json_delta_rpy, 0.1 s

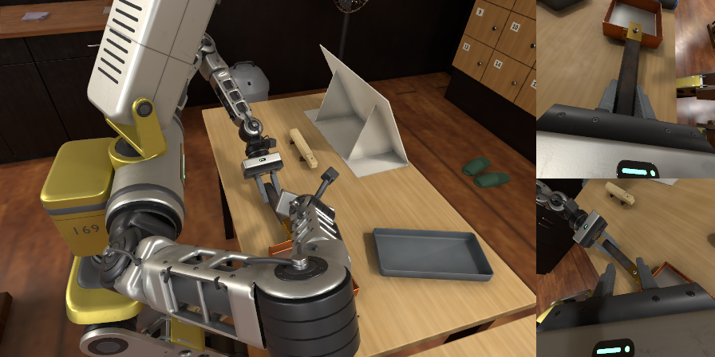R 353 -9 149, 11 77 -63, 89 -36 -28, 37. L 320 133 35, 16 -80 -57, -98 -20 0, 29. Base. Camera 177 -550 732, 14 73 -67, 98 -18 1

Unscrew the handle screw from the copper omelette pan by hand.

{"right": {"position": {"x": -0.9, "y": 4.5, "z": -4.4}, "rotation": {"roll": -3.5, "pitch": 1.7, "yaw": 0.0}, "grip": 0.31}, "left": {"grip": 0.00}}
